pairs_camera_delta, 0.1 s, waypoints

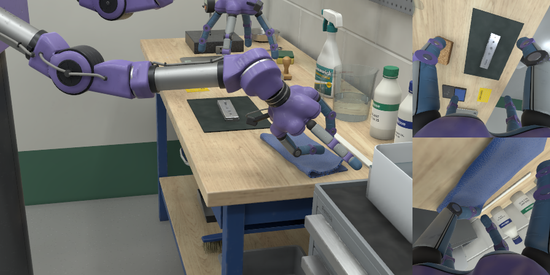R 277 15 1366, 64 57 51, 68 -74 -2, 6, tips 0 -15 175, 139 0 163, 0 11 173, -140 0 163. L 91 -253 1683, -1 92 38, -34 36 -87, 195, tips 0 110 179, 110 0 179, 0 -110 179, -110 0 179. Camera 1494, 1 -92 -38

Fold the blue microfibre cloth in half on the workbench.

R: position x=-3 y=-20 z=-9 rotation rx=+0.0 ry=+0.0 rz=+0.0 grip=+2 thumb thumb_x=+0 thumb_y=-3 thumb_z=+2 index index_x=+2 index_y=+0 index_z=-2 middle middle_x=+0 middle_y=+5 middle_z=+2 ring ring_x=-1 ring_y=+0 ring_z=-1 | L: position x=+0 y=+0 z=+0
